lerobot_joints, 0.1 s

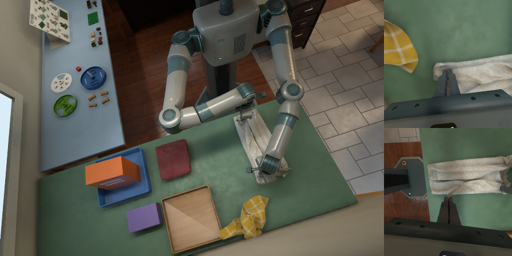R joints 92 26 -90 123 92 -90 18, 464 -57 177, 0 1 -100, 98 -18 0, 2. L joints 79 -8 -89 34 82 -82 -47, 756 -54 34, 0 0 -100, -100 -1 0, 6. Torso joints 685. Base. Camera 898 -292 1244, -40 -4 -91, 27 95 -16
{"right_j1.pos": 92.4, "right_j2.pos": 25.6, "right_j3.pos": -89.7, "right_j4.pos": 123.2, "right_j5.pos": 92.0, "right_j6.pos": -89.7, "right_j7.pos": 18.0, "right_grip.pos": 1, "left_j1.pos": 79.4, "left_j2.pos": -7.8, "left_j3.pos": -89.0, "left_j4.pos": 34.5, "left_j5.pos": 81.7, "left_j6.pos": -82.3, "left_j7.pos": -46.6, "left_grip.pos": 4, "t1.pos": 685.5, "forward.pos": 0.0, "left.pos": 0.0, "turn_left.pos": 0.0}

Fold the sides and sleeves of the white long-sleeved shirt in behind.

{"right_j1.pos": 90.5, "right_j2.pos": 26.9, "right_j3.pos": -91.4, "right_j4.pos": 127.1, "right_j5.pos": 89.7, "right_j6.pos": -89.1, "right_j7.pos": 20.7, "right_grip.pos": 0, "left_j1.pos": 79.4, "left_j2.pos": -7.8, "left_j3.pos": -89.0, "left_j4.pos": 34.4, "left_j5.pos": 81.6, "left_j6.pos": -82.3, "left_j7.pos": -46.6, "left_grip.pos": 6, "t1.pos": 685.8, "forward.pos": -0.2, "left.pos": 0.0, "turn_left.pos": 0.0}
